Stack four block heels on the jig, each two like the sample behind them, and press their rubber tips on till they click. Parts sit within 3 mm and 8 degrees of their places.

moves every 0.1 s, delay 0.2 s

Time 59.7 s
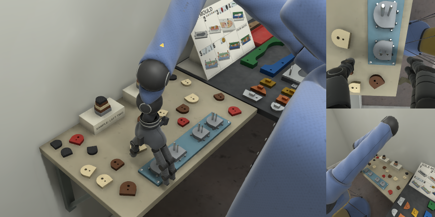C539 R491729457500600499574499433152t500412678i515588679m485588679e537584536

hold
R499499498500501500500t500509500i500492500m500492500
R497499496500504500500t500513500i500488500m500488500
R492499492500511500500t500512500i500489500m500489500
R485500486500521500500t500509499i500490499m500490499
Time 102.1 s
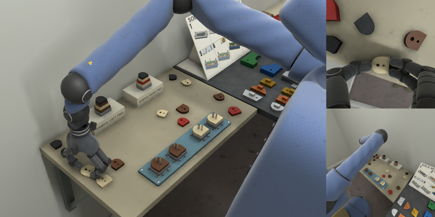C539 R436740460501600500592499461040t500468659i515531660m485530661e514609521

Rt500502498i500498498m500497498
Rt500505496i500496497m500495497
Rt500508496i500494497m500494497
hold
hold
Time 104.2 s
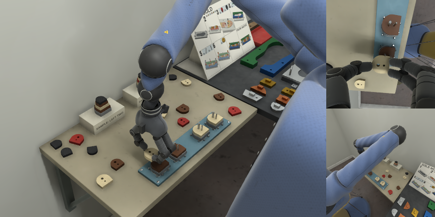C539 R494722463500600500575500434037t500469659i515529660m485529660e545596549

hold
R501500498
hold
hold
hold
R500500499
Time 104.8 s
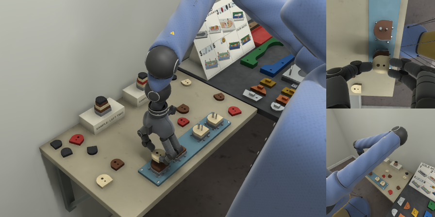C539 R497723463501600500574499433037t500469659i515529660m485529660e545597550

R499501499
R499501498
R499501498
R500502498
R501503499
R501503499
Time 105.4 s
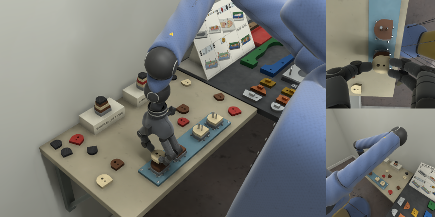C539 R497724463501600500574499433037t500469659i515529660m485529660e545598550

R501504499
R501504498e501501502
R500504498
R500504498
R500504498
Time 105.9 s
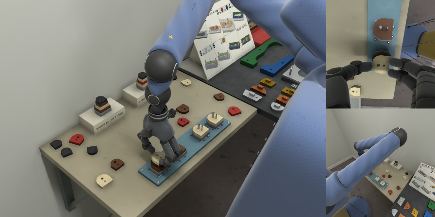C539 R497726463501600500574499433037t500469659i515529660m485529660e544598550

R500504499
R500504499
R501504499
R501504498
R500504498
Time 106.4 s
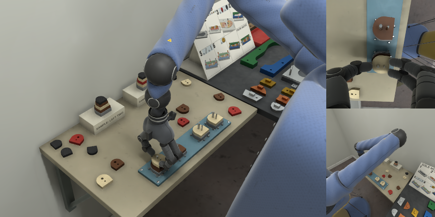C539 R497729463501600500574499433037t500469659i515529660m485529660e543601550

R500503498
hold
hold
hold
Rt500504498i500497499m500497499
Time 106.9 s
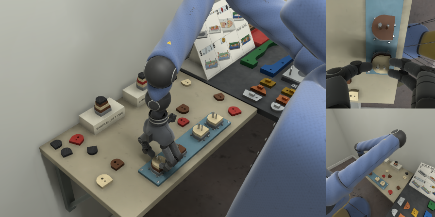C539 R497730463501600500574499433037t500469659i515529660m485529660e543602550

R501499499t500500501i500499500m500499500
R501497499t500498500i500502500m500502500
R500494499t500497500i500503500m500503500
R496488498t500496500i500505500m500505500
R490483496t500497500
R478484492
R465491487500501500500
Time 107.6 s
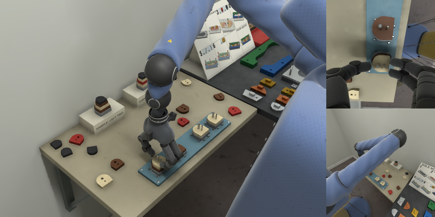C539 R496727463501600500574499433044t500466659i515532660m485532660e543599549

R451500483500502500500e471503477
R441507481500503500500e465508472
R437511481e463512469
R438514483500502501500e464515468
R450515487501502502500
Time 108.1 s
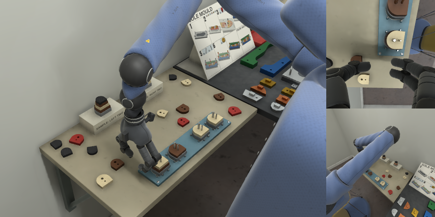C539 R473726455502600499572498431047t500465659i515534660m485534660e527601535

R462516490501502502500
R477513494
R489510498
R498508499
R500506500
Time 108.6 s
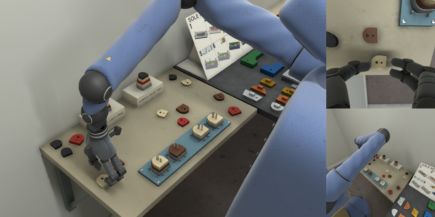C539 R452734450502600500571498429047t500464659i515534660m485534660e517607525

R500503500
hold
hold
hold
R500502499
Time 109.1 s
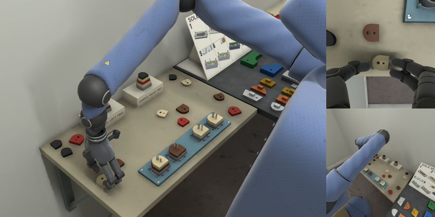C539 R451737450501600500571499429047t500464659i515534660m485534660e516609525

R500506498
R500508498
R501507499
R501504499
R500501499
hold
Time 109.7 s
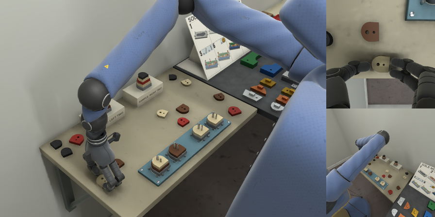C539 R451740450501600500571499429047t500464659i515534660m485534660e516611525

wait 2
Rt500504500i500495500m500495500
hold
Ri500495500m500495500
Rt500506500i500495500m500495500
Ri500495500m500495500
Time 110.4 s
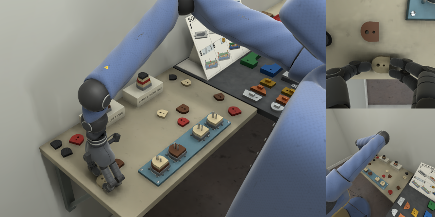C539 R451740450501600500571499429039t500468659i515530660m485530660e516611525

Rt500501499i500499499m500499499
Rt500504497i500496498m500496498
Rt500507496i500494497m500494497
Rt500508496m500493497
Rt500509496i500493497
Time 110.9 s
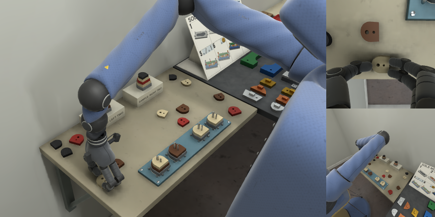C539 R451740450501600500571499429037t500469659i515528660m485528661e516611525

R501498499
R502494499
R508486503
R517477508
R529471514
R541470519500499500500e534477530
R552473524e542479536
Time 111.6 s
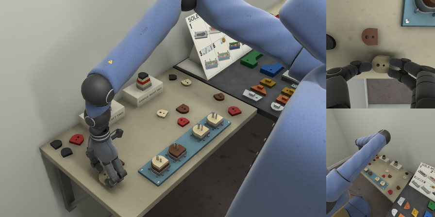C539 R456733452500600500571500429037t500469659i515528660m485528661e522605531

R558476527500498499500e547481538
R560482528e549485537
R559488528e549489535
R559494528500499498500e550495534
R557499526500498498500e549499532
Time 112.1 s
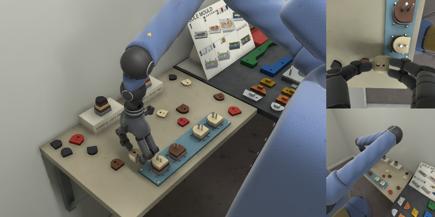C539 R484722466499600500572500431037t500469659i515528660m485528661e546596550

R550502521e542502526
R540502515500499499500e535504521
R528502509e524503513
R514502504
R505502501
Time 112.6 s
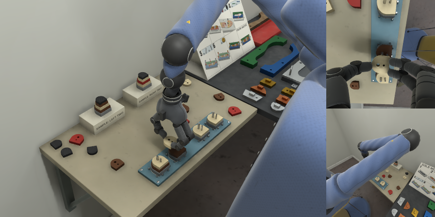C539 R510722479500600499574500432037t500469659i515528660m485528661e566596563

hold
R499500498
hold
hold
hold
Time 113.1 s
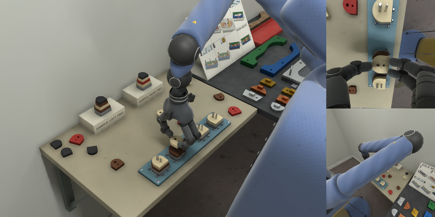C539 R512723479500600499574499432037t500469659i515528660m485528661e567596563

hold
R500500499
R500501498
R499502498
R499502498
R500502499
R501503499
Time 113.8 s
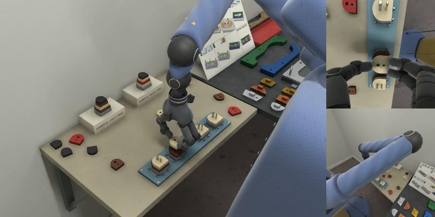C539 R512724479501600499574499432037t500469659i515528660m485528661e566597563

R500504499
R499504499
R499504499500499500500
R500504498
R500504498
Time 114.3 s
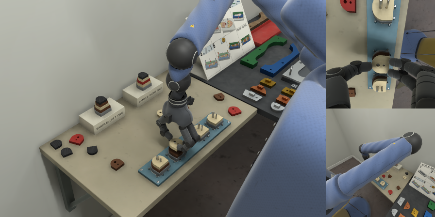C539 R512726479501600499574499433037t500469659i515528660m485528661e565599563

R500504498
R500505499
R500505499
R500504499
R500503498
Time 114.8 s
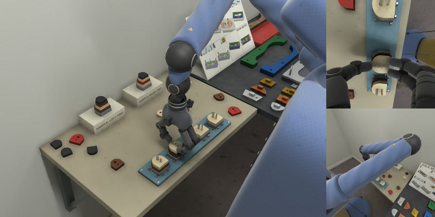C539 R512729479501600499574499433037t500469659i515528660m485528661e564602564

R501502498
R501501499
hold
R500500499
hold
hold
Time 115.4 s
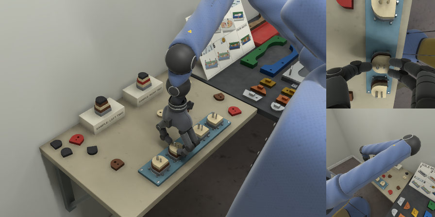C539 R512730479501600499574499433037t500469659i515528660m485528661e564603564

R500499499t500504499i500496499m500496499
Rt500499500i500499500m500499500
R500497499t500498500i500502500m500502500
R499495499t500497500i500503500m500503500
R495486500t500496500i500506500m500506500
R489478502500499500500i500504500e505485497
R476477503500497499500e498483494
R462482504500495499500t500500499e489489491
R449491506499494499500e481496488
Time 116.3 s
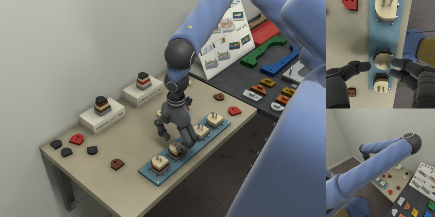C539 R509724480501600499575499434047t500464659i515533661m485534661e564597562

R442498507499493499500
R438499508499493499500
R437498508500492499500
R436498508500492500500
R435499508500493500500e464502474
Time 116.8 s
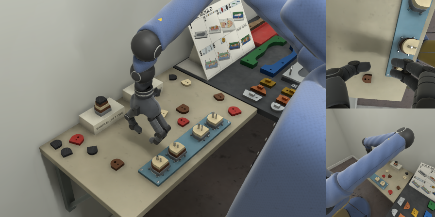C539 R480721484504600497582495443047t500465658i515534661m485534661e550596553

R435499509500493500500e462501470
R437500510500493500500e463503469
R439501509500493500500
R442503507501493500500
R451502505501494501500
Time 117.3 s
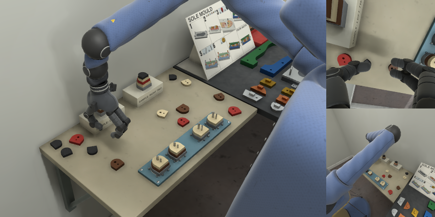C539 R446721489507600496589491456047t500465658i515534661m485534661e529598536

R462501505501496501500
R478500504501497501500
R491500501
R498500500
R500500500
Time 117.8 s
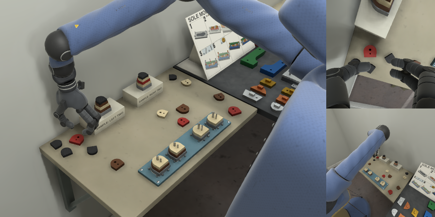C539 R425722492509600497593491463047t500465658i515534661m485534661e518600524

hold
hold
hold
R501500499t500496507i500509512m500509512
R501502500t500487517i500515517m500515517
R500506499t500479516i500523514m500522514
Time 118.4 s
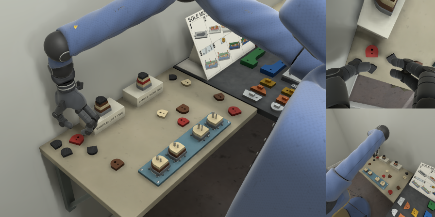C539 R425723492508600497593492463050t500464660i515536664m485537664e518600524

R500509498t500473510i500517505m500516505
R500510498i500516502m500515502
R500510499
R500511499
R500511499
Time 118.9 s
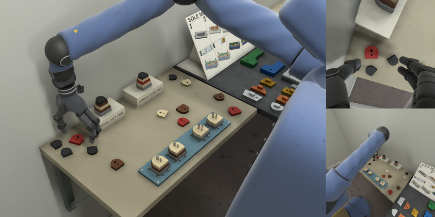C539 R425728492508600497593491463108t500433677i515564678m485563678e517604525

R500510499
R500508498
R500507498
R501507498
R501507499
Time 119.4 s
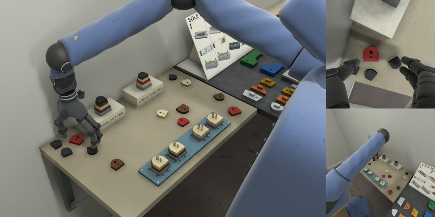C539 R425733492508600497593491463110t500433676i515565678m485565678e516607525

R501505499
R502502499
R504500499
R507499500
R511498500
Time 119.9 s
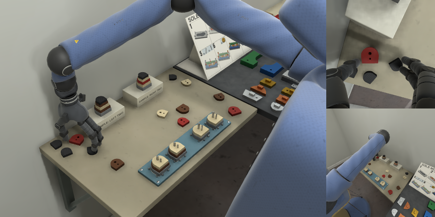C539 R426736492508600497593492463110t500433676i515565678m485565678e517609526

R513499499
R513499499e506499507
R510499499e504500505
R506498500e503499503
R503496499
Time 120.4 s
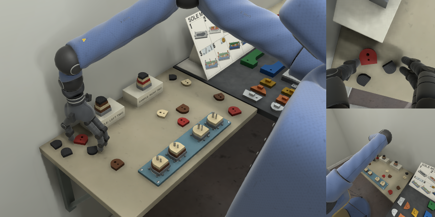C539 R432736493508600497593492463110t500433676i515565678m485565678e520607530

R500492499
R499488498
R499485498
R500487498
R501492499
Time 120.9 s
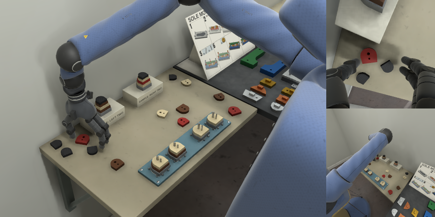C539 R432732493508600497593492463110t500433676i515565678m485565678e521604530

R501497499
hold
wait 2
R497499501500498501500t500508500i500496500m500497500
R494499505501495502500t500516500i500489500m500489500
R489498510501491504500t500514500i500489500m500489500
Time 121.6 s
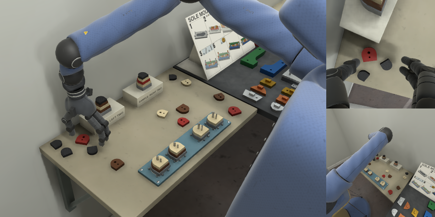C539 R432730493508600497593492464110t500433676i515565678m485565678e522603530

R486497513502489505500t500507500i500488500m500489500
R488498510502491504500t500502500i500488498m500488498
R493499504501495503500t500502500i500488493m500488493
Rt500504500i500488487m500488488
Rt500510491i500488484m500488484
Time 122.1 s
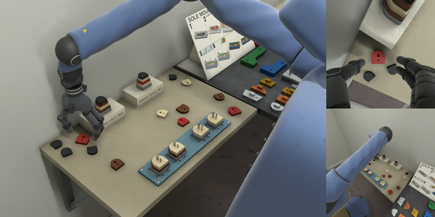C539 R426730498502600500597498478078t500447677i515548677m485548677e522602530

R500499499t500512487i500496492m500496492
R500500499t500512485i500497495m500497494
R500505498t500508495i500499499m500500499
R500510498t500502504i500496498m500497498
R501513498t500497503i500499499m500499499
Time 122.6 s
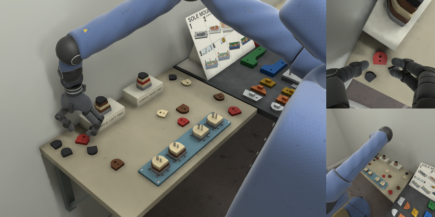C539 R426730499501600500598499478050t500463663i515535662m485535662e522602530

R501513499t500500494i500500499
R501509499t500502494i500500499m500500499
R500504500t500503498i500498499m500497499
Rt500501498i500501500m500501500
R500499499m500501500
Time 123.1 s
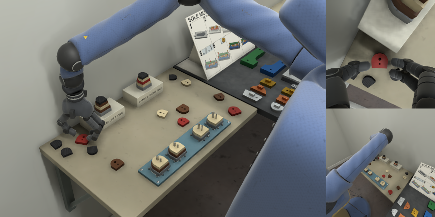C539 R426736498501600500598499478046t500464660i515533660m485533660e521606531

hold
hold
R500502499
R500505500500499500500
R500507500
R500506499
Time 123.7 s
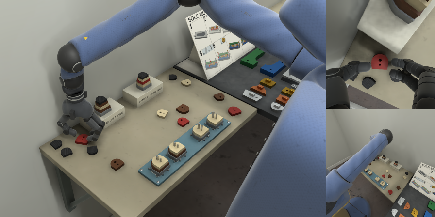C539 R426738499501600500598499479046t500465658i515534660m485534660e521607531

R500504498
R500502499
hold
hold
hold
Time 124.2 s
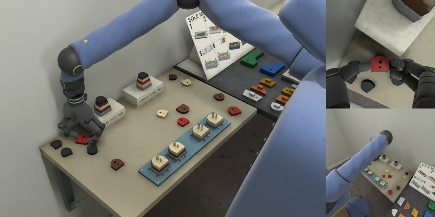C539 R426740499501600500598499479046t500465658i515534660m485534660e521609531

Rt500503500i500495500m500495500
hold
Rt500505500i500495500m500495500
Rt500505500i500495500m500495500
Rt500500501i500495500m500500501
Rt500501499i500499499m500499499
Rt500504498i500497498m500497498
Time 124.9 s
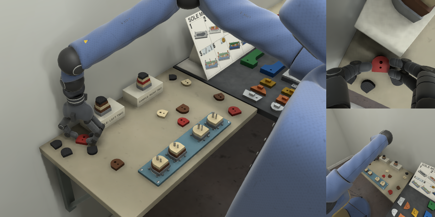C539 R426740499501600500598499479038t500468659i515528661m485529661e521609531

Rt500507497i500496498m500495498
Rt500506498m500496499
R500499498m500495499
R500496498
R500490499t500506497i500495498
R502479500m500495498e502487498
R506468500500499500500t500507497
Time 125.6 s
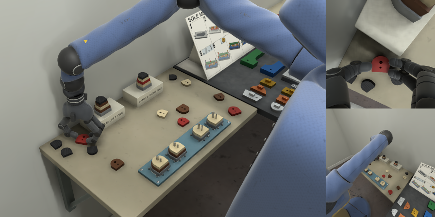C539 R426739499501600500598499479038t500468659i515529660m485529660e521608531

R518463499500495500500
R534467499500491500500m500494498
R549474501500487500500i500494498
R561483502500484499500t500508497
R567492502500482499500e543479527
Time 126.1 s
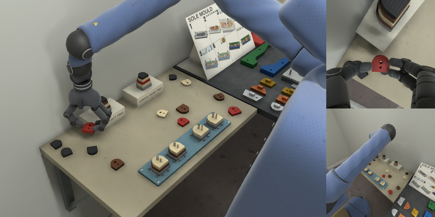C539 R439723500500600500600500491038t500468659i515529660m485529660e533593538

R569498502500481499500
R570500502500481498500
R569500501499481498500
R569498502499480498500e545489522
R567497504500481499500e547488520
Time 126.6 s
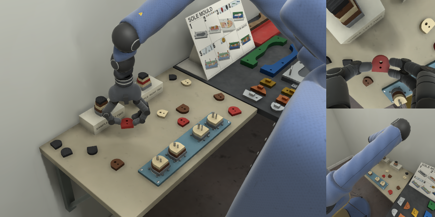C539 R475721501500600501597500525038t500468659i515529660m485529660e557584552

R566497505500481499500e548491519
R567499506500481498500e550495520
R568500506500481498500e551496518
R567500504500481499500e553497517
R562500501500483499500e549499514
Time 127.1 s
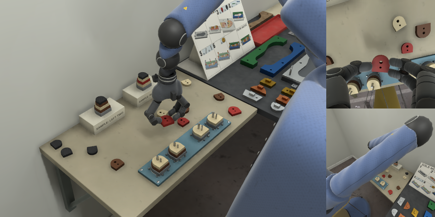C539 R511721505500600501582500557038t500468659i515529660m485529660e583579562

R552501499500486499500e541503511
R537503498500490498500e528504508
R521503498500494498500e515504505
R510503497e506504504
R503502498500499499500e503504503
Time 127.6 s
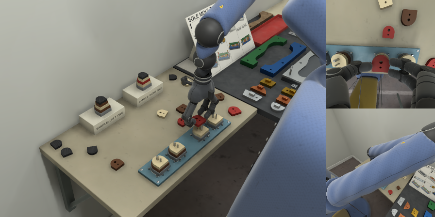C539 R535722506500600501567499574038t500469659i515529660m485529660e602579567

R501500498
hold
hold
hold
hold
